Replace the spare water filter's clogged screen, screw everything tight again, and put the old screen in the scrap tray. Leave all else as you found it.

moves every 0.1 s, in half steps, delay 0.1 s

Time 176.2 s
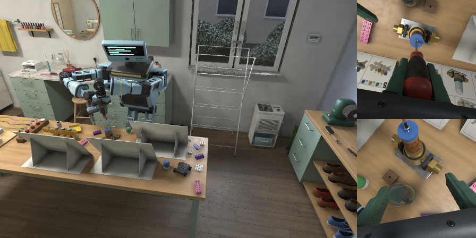C531 R355722608538582457425500434089e273661676 L372690587499600500599501488029e443652613

L500508500500458498500e500496500
L500508500500428498500
L502508500500404500500
L502506500500394500500e504498499
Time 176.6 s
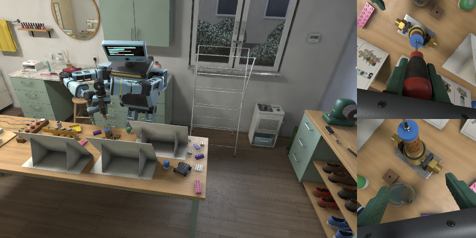C531 R355722608538582457425500434089e273661676 L372690587500600500594500535029e443652613

L502508500500390500500
L500506502500390500500
L500506502500390500500e500498498
L500506502500390500500
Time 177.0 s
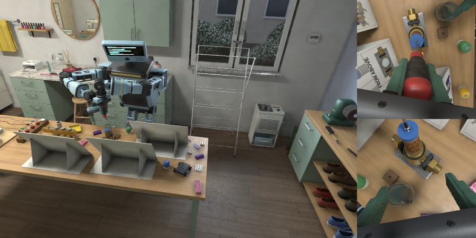C531 R355723608538582457425500434089e273661676 L373690587500600500548500588029e444651613

L498508500500390500500
L498506498502388500500e498496500
L498506500500390500500
L498506500500390500500
